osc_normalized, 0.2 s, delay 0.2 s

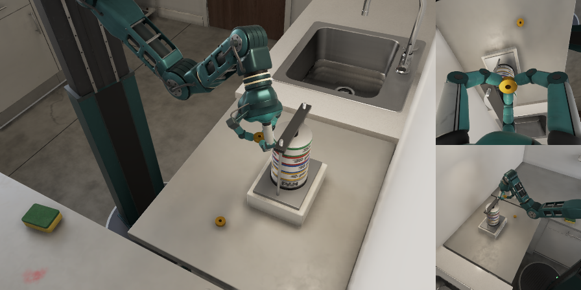R 609 77 281, 0 0 -100, -91 43 0, 24, tips 0 -21 135, 17 10 136, -18 10 136. Base. Camera 1064 -404 932, -56 43 -71, 66 74 -7

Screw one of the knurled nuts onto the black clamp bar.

[0.084, 0.070, 0.015, -0.009, 0.008, 0.230, 0.87, 0.000, 0.000, 0.000, 0.000, 0.000, 0.000, 0.000, 0.000, 0.000, 0.000, 0.000, 0.000]
